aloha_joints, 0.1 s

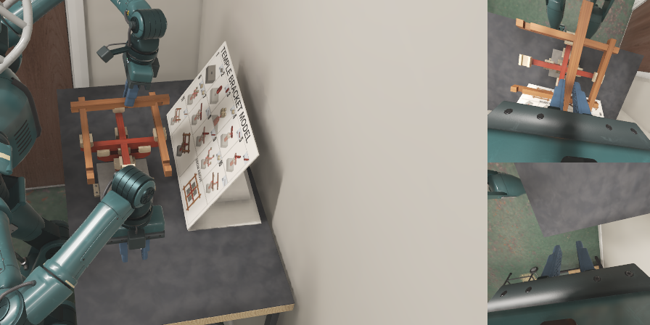R joints 98 83 -73 120 -76 111 -50, 330 -372 1071, 0 0 -100, 100 -1 0, 28. L joints 123 15 -97 88 -47 97 73, 371 12 1144, -21 0 -98, 0 100 0, 15. Torso joints 380. Base. Camera 233 -1152 2200, 24 64 -73, 96 -24 11
[2.147, 0.262, -1.689, 1.537, -0.812, 1.697, 1.281, 0.14, 1.706, 1.455, -1.271, 2.101, -1.327, 1.936, -0.869, 0.26, 0.380, 0.000, 0.000, 0.000]

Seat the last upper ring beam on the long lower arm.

[2.118, 0.104, -1.684, 1.415, -0.820, 1.663, 1.308, 0.08, 1.706, 1.456, -1.271, 2.100, -1.326, 1.935, -0.870, 0.26, 0.380, 0.000, 0.000, 0.000]
